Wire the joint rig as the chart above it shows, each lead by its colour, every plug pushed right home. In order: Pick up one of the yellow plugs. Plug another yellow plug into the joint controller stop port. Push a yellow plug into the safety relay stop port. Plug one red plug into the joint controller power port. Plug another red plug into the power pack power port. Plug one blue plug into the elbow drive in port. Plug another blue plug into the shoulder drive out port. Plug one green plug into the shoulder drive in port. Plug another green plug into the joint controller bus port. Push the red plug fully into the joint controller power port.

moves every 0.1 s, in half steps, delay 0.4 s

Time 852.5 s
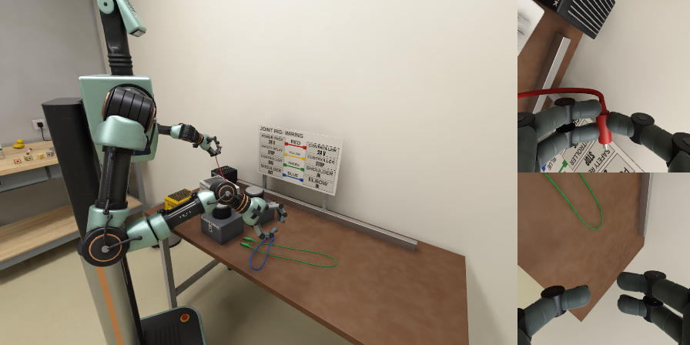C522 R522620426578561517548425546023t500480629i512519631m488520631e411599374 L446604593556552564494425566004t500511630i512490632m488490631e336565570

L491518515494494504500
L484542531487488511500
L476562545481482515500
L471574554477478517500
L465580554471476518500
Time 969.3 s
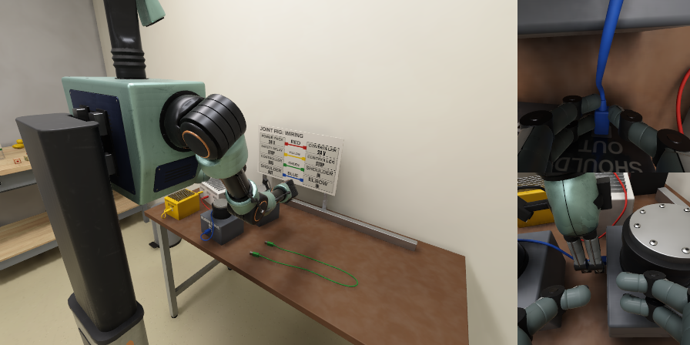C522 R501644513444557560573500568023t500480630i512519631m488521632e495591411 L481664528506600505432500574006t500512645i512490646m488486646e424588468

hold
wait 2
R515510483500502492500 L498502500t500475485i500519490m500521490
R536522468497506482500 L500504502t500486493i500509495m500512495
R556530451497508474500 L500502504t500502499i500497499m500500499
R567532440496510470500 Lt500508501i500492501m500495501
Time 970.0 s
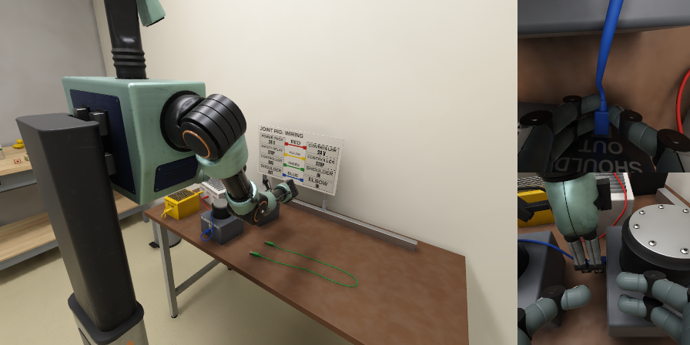C522 R501644513444557560573500568022t500480630i512519631m488520631e495591410 L481664528506600505432500574006t500512645i512490646m488486646e423588468

R573532434496510466500 L500500502t500509501i500491501m500495500
R571526432496508466500 L500494500t500509501i500492501
R568520426494508464500 L496472496502496498500t500503500i500497500
R566512422494508462500 L494450492504492494500m500500501
R560502421494506462500 L492434498507478486500i500501500m500501500
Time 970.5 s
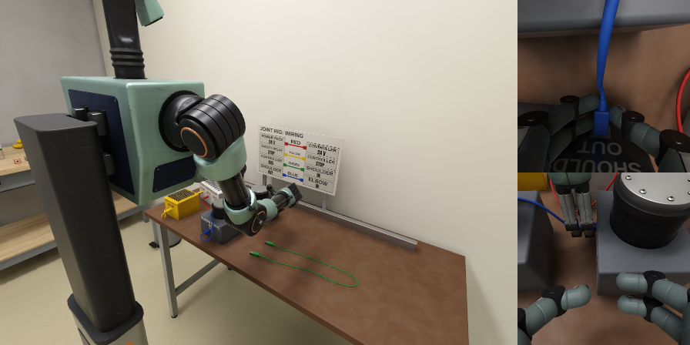C522 R513650503459568561576488564022t500480630i512519631m488520631e494596402 L481665529506600505432500574012t500514645i512487646m488484646e424587469

R560496419494506462500 L490428507511462477500t500499500m500501500
R558488419494504460500 L485438511515452471500
R556480419494504458500 L481448511514446465500
R552468419494502458500 L472452507514444461500
R544458420494500458500 L468454504514446459500
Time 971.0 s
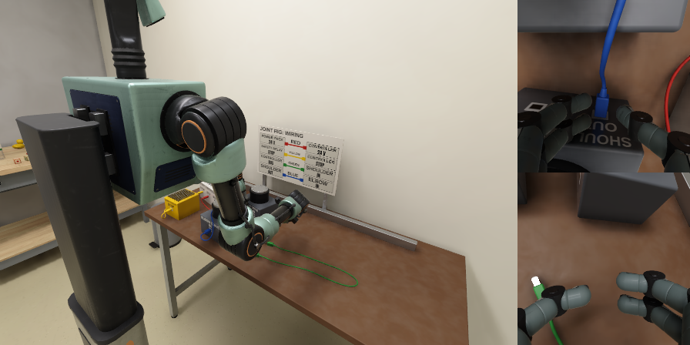C522 R531656485486579560573468560022t500480630i512519631m488520631e492603384 L480657529509599508429501570024t500521645i512480647m488480647e421592464

R536450422496500458500 L464454498512450457500
R532440424496498456500 L460450494512450455500
R523432433496498456500 L457446488510454453500
R515426439496496458500 L455444484508460454500
R507422446498494462500 L453444480508464456500
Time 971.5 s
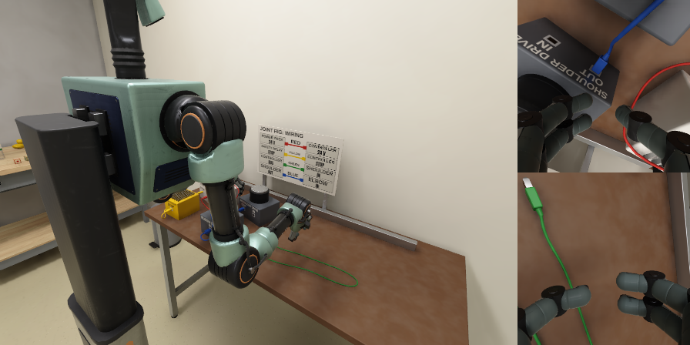C522 R548649461521581555556444561022t500480630i512519631m488520631e489605364 L475641532532589532407524527022t500520645i512481647m488481647e409601450

R502424454498494464500 L457448478506468458500
R496438466499496472500 L467460480504476466500
R495454478499496482500 L475474483503484476500
R497474490499498490500 L486488493501492486500
hold
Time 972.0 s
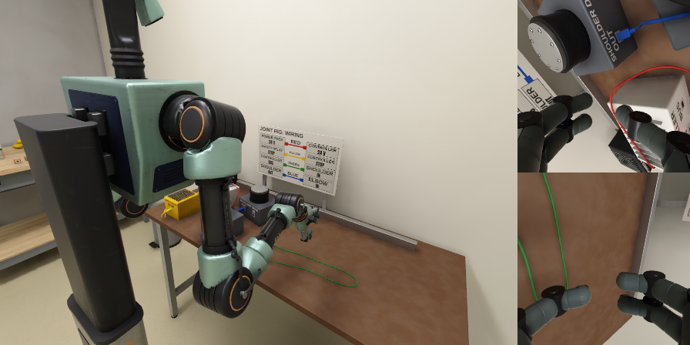C522 R554630443549569554529429564022t500480630i512519631m488520631e486602343 L464625529549568555422562493022t500520645i512481647m488481647e392605433

R498500500
hold
hold
hold
L496498496
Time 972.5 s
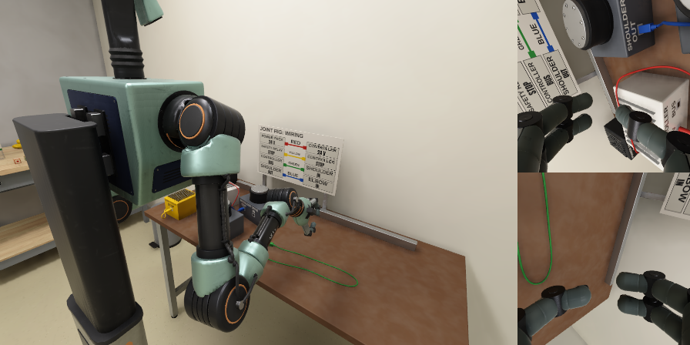C522 R554619437557561554516426566022t500480630i512519631m488520631e485599336 L458619526553557563437576485022t500520645i512481647m488481647e384604425

L496496494
L494494494
L496496496
hold
hold
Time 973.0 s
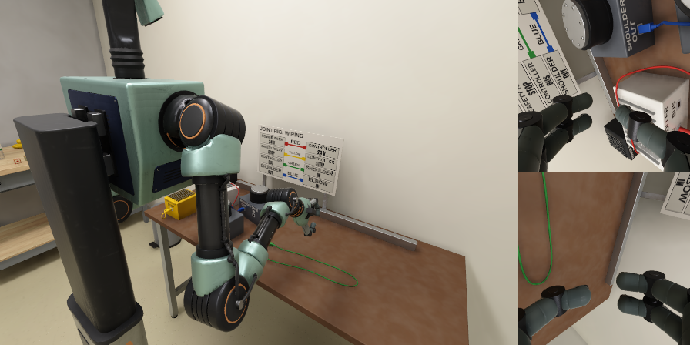C522 R554619437557561554516426566022t500480630i512519631m488520631e485599336 L458619526553557563437576485022t500520645i512481647m488481647e384604425

hold
B500497494
B499490482
B498480466
R506500492502500500500 B496472453
B494465441
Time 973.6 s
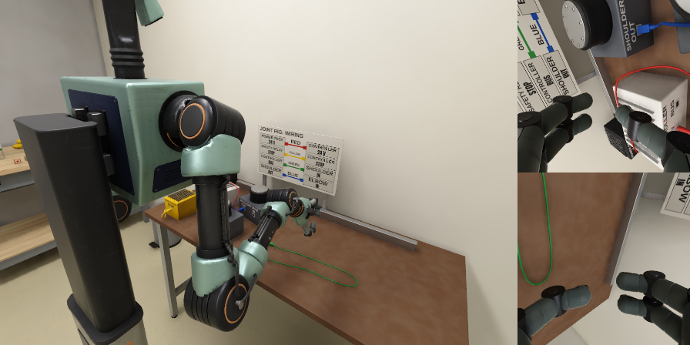C522 R554619437557561554516426566022t500480630i512519631m488520631e485599336 L458619525553557563437576485022t500520645i512481647m488481647e383604425

R504500492 B493461433
B493460430
B493461432
B494464437
B495469446
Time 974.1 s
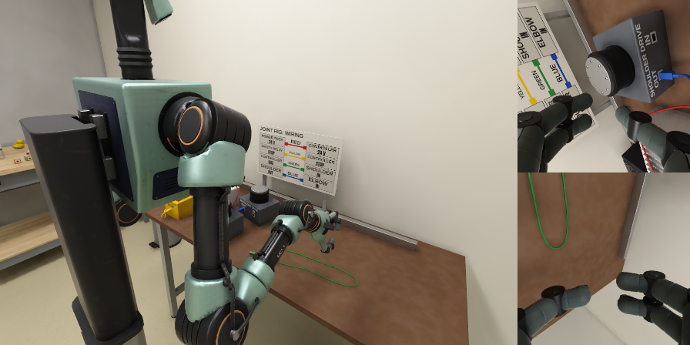C522 R568619410565561546525426563022t500480630i512519631m488520631e485599319 L485619511562557555435576494022t500520645i512481647m488481647e397604421

B497477459
B498485473
B499494489
hold
hold
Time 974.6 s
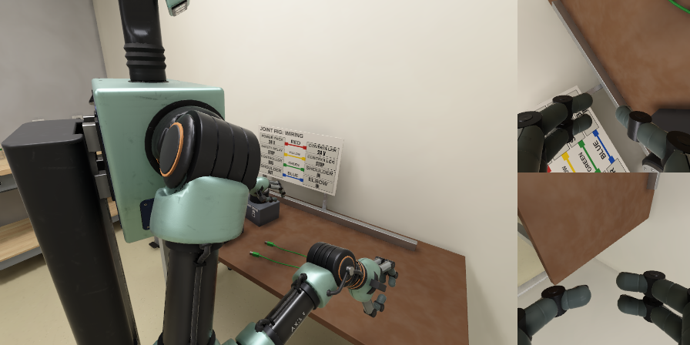C522 R582619358574561529539426554022t500480630i512519631m488520631e479599290 L526618475573557539435576510022t500520645i512481647m488481647e419604410

hold
hold
hold
hold
hold
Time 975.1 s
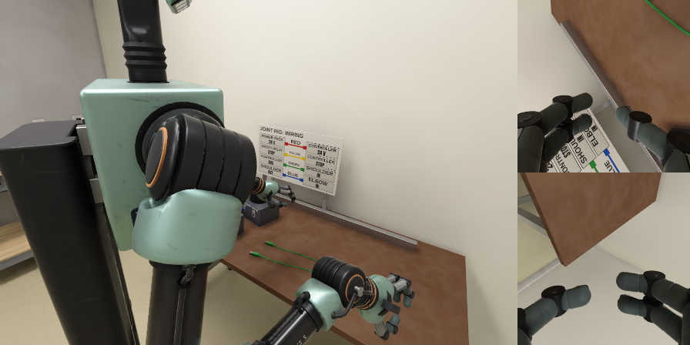C522 R583619348575561525542426553022t500480630i512519631m488520631e477599286 L533619468575557535436576513022t500520645i512481647m488481647e423604408

hold
L490518505490494505500
L484536505478486509500
L476544509467476514500
L469546514459466518500
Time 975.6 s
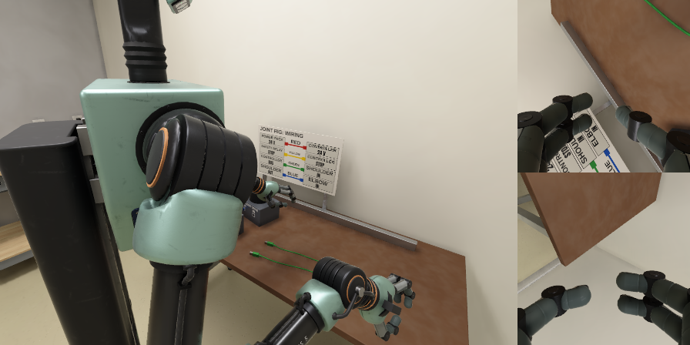C522 R583619348575561525542426553022t500480630i512519631m488520631e477599285 L533618468575557535436576513022t500520645i512481647m488481647e423604408

L467552516455458522500
L467558514457456524500
L467562514459454524500
L467566514463452524500
L467572514467450526500
